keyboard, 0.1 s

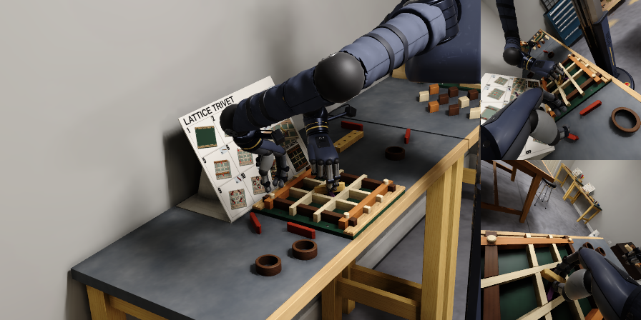R 192 812 1697, 2 100 -4, 14 -4 -99, 7, tips 15 35 124, 24 57 125, 6 57 126, -10 43 56, -22 42 51. L 37 724 1532, 0 100 0, -63 0 -78, 23, tips 15 -28 124, 24 -66 126, 6 -66 126, -10 -40 66, -21 -39 59. Base. Camera 866, -2 39 92, 100 6 0

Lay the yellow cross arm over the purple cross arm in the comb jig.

R> f1 x7 thumb 0 -1 1
